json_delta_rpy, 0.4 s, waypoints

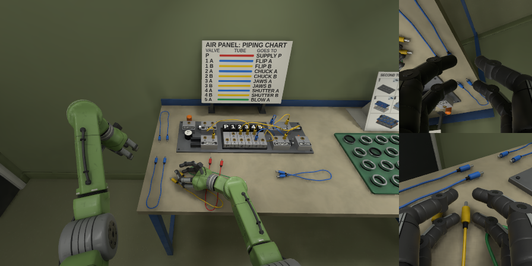R 576 79 27, 50 80 -33, 85 -53 0, 17, tips 18 -16 146, 18 16 146, -18 16 147, -18 -16 147. L 584 278 159, 28 -13 -95, 42 91 0, 21, tips 18 19 147, 18 -18 147, -18 -19 147, -18 18 147. Base. Head 0 46. Camera 114 1 741, 70 0 -72, 0 -100 0

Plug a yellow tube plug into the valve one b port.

{"right": {"position": {"x": -0.4, "y": 0.7, "z": -1.4}, "rotation": {"roll": 0.0, "pitch": 0.1, "yaw": 0.0}, "grip": 0.02, "thumb": {"thumb_x": 0.0, "thumb_y": 6.7, "thumb_z": 0.0}, "index": {"index_x": 0.0, "index_y": -8.3, "index_z": 0.1}, "middle": {"middle_x": 0.0, "middle_y": -6.5, "middle_z": -0.6}, "ring": {"ring_x": 0.0, "ring_y": 4.9, "ring_z": -0.3}}, "left": {"position": {"x": 0.0, "y": 0.2, "z": -0.1}, "thumb": {"thumb_x": 0.0, "thumb_y": 0.2, "thumb_z": 0.1}, "index": {"index_x": 0.0, "index_y": -0.3, "index_z": 0.1}, "middle": {"middle_x": 0.0, "middle_y": 0.4, "middle_z": 0.1}, "ring": {"ring_x": 0.0, "ring_y": 0.6, "ring_z": 0.1}}}
